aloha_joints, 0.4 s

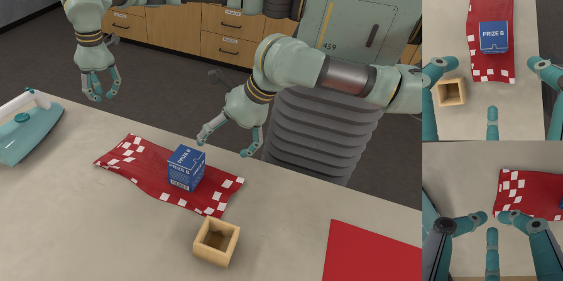R joints 84 76 -75 81 -135 123 83, 436 -578 188, 0 0 -100, 52 85 0, 19, tips 0 -17 146, 15 9 147, -15 8 147. L joints 91 -6 -82 72 -112 90 -105, 483 -212 214, -3 -39 -92, -91 -36 19, 104, tips 0 60 147, 52 -30 147, -51 -30 147. Torso joints 415. Camera 1005 -60 699, -69 -24 -68, -37 93 5
[1.580, -0.108, -1.427, 1.260, -1.958, 1.572, -1.839, 0.73, 0.000, 0.060, 0.147, 0.052, -0.030, 0.147, -0.051, -0.030, 0.147, 1.469, 1.334, -1.306, 1.415, -2.361, 2.139, 1.456, 0.13, 0.000, -0.017, 0.146, 0.015, 0.009, 0.147, -0.015, 0.008, 0.147, 0.415]

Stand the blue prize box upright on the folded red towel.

done
